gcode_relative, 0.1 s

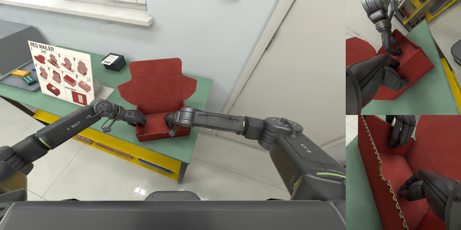R 471 17 774, 0 0 -100, 74 67 0, 0, tips 12 41 102, 18 38 104, 6 41 104, -11 42 102, -23 44 92. L 458 170 803, 10 -6 -99, -14 99 -7, 14, tips 13 -30 103, 17 -56 105, 3 -56 105, -10 -56 102, -23 -53 91. Base. Head 0 54. Camera 124 0 1362, 58 0 -81, 0 -100 0

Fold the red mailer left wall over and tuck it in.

T2 G91 G1 X0.0 Y0.0 Z0.0 A0.0 B0.0 C0.0 S0.5
